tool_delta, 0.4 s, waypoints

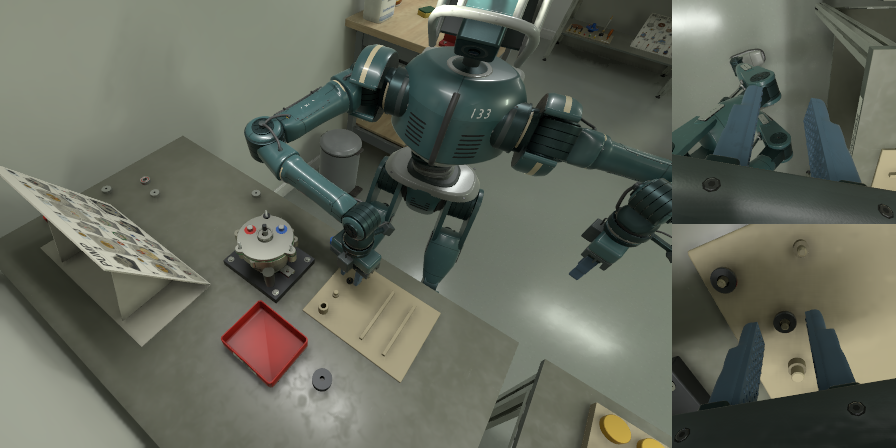R 82 737 442, 0 100 0, 72 0 -69, 32. L 558 596 393, 0 100 1, -77 1 -64, 32. Base. Camera 777, 5 77 63, 100 -6 0

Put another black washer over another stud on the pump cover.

R499501517500500499500 L500500500 B500500500
